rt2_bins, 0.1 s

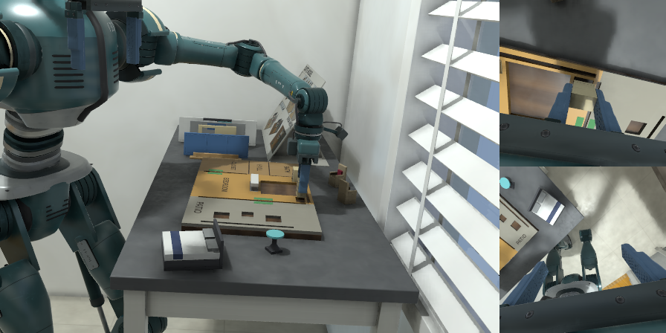R 316 -156 379, 0 0 -100, 0 -100 0, 110. L 466 349 59, 0 0 -100, 48 -88 0, 31. Base. Camera 915 -788 487, -44 84 -31, 87 48 7

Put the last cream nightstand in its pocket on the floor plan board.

0 128 128 128 128 128 128 0 128 128 127 128 128 127 206 128 128 128
